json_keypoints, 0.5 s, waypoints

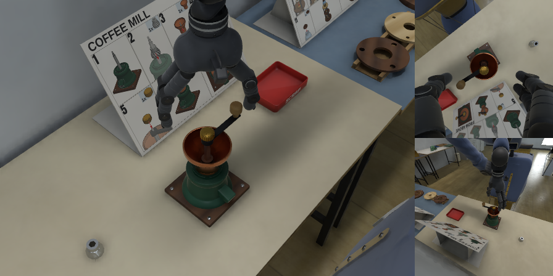R 505 27 275, 0 0 -100, 56 83 1, 135, tips 0 -80 177, 15 78 178, -15 78 178. Camera 103 434 873, 45 -45 -77, -71 -70 0
{"arm": {"points": [504.8, 26.7, 395.2, 461.7, -37.2, 274.7, 548.8, 91.6, 275.6], "thumb": [0.0, -79.9, 176.9], "index": [15.2, 77.9, 178.4], "middle": [-15.2, 77.9, 178.4]}}

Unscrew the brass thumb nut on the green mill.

{"arm": {"points": [502.6, 26.8, 383.6, 460.4, -16.8, 263.3, 545.2, 71.7, 264.0], "thumb": [0.0, -66.9, 176.8], "index": [15.2, 55.8, 178.1], "middle": [-15.2, 55.8, 178.1]}}
